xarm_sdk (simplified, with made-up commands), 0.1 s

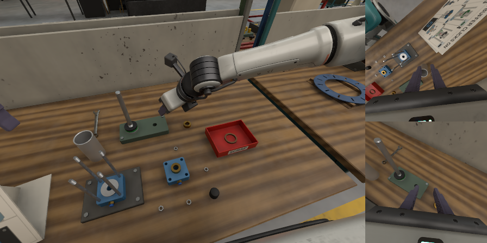R 554 -47 118, 53 28 -80, 48 -88 0, 50. L 415 296 275, 0 0 -100, 38 93 0, 30. Base. Camera 147 -16 495, 66 -14 -74, -20 -98 0
right.set_servo_cartesian([553.5, -47.2, 118.4, 180.0, -36.9, 28.4])
right.set_gripper_position(331)
left.set_servo_cartesian([414.6, 295.7, 274.8, 180.0, 0.1, 157.8])
left.set_gripper_position(201)
base.move(0.0, 0.0, 0.0)

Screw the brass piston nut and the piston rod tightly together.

right.set_servo_cartesian([555.8, -94.3, 79.1, 179.7, -42.2, 26.3])
left.set_servo_cartesian([414.8, 295.9, 274.3, 179.9, 0.0, 157.8])
base.move(0.1, 0.1, 0.0)
